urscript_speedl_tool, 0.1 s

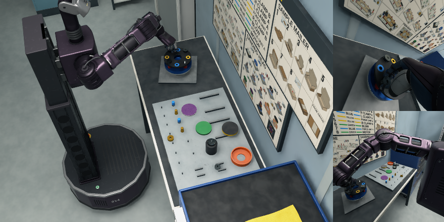R -77 1460 1573, 0 100 0, 89 0 -45, 18, tips 14 23 104, 20 53 106, 5 54 105, -8 35 47, -18 35 43. Base. Camera 1577, -5 78 62, 100 7 0

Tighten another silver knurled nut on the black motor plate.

speedl(in_tool([0.000, 0.000, 0.000, 0.00, 0.00, 0.00]), a=5)
rq_move(203)
set_thumb([0.000, -0.061, 0.010])
set_index([0.012, 0.039, 0.009])
set_middle([0.001, 0.030, 0.010])
set_ring([0.000, 0.000, 0.000])
set_little([0.000, 0.000, 0.000])
set_base([0.000, 0.000, 0.00])
